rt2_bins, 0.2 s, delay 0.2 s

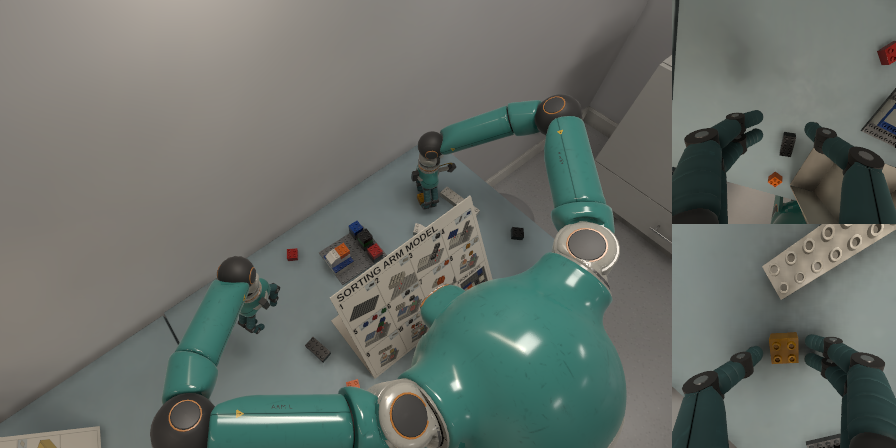R 497 -277 827, 0 0 -100, -93 37 0, 46, tips 0 -32 145, 12 31 146, -12 31 147. L 433 315 953, 0 0 -100, 34 -94 0, 46, tips 0 32 146, 12 -31 147, -12 -31 147. Base. Camera 4 304 1932, 46 -24 -86, -59 -80 -9

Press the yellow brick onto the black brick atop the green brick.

0 128 128 128 128 128 128 165 128 130 128 128 128 128 128 127 128 128 128 128 128 128 128 164 128 128 128 128 128 128 128 128 128 128 128 128
